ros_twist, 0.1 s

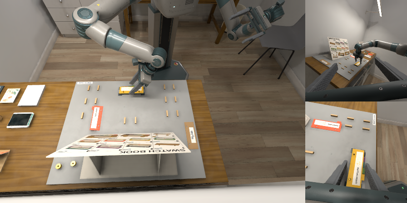R 482 -490 47, -19 -51 -84, -94 35 0, 61. L 513 99 284, 9 -99 -7, -91 -11 39, 128. Base. Camera 981 -592 722, -47 22 -86, 40 92 2

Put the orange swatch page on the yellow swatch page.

right_twist: {linear: {x: 0.048, y: -0.187, z: 0.069}, angular: {x: 0.39, y: 0.07, z: 1.38}}
right_gripper: {position: 0.061}
left_twist: {linear: {x: 0.000, y: 0.000, z: 0.000}, angular: {x: 0.00, y: 0.00, z: 0.00}}
left_gripper: {position: 0.128}
cmd_vel: {linear: {x: 0.000, y: 0.000}, angular: {z: 0.00}}
